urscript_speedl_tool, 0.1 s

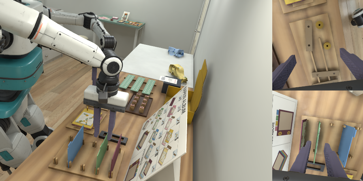R -43 474 546, 0 100 0, -99 0 17, 34. L -96 548 1003, 0 100 -1, -94 1 34, 114. Base. Camera 620, 7 47 88, 99 -14 0

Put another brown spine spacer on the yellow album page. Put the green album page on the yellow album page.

speedl(in_tool([0.000, 0.000, 0.000, 0.00, 0.00, 0.00]), a=5) # right
rq_move(187) # right
speedl(in_tool([-0.215, 0.036, 0.014, 0.03, -0.01, 0.16]), a=5) # left
rq_move(28) # left
set_base([0.000, 0.000, 0.00])
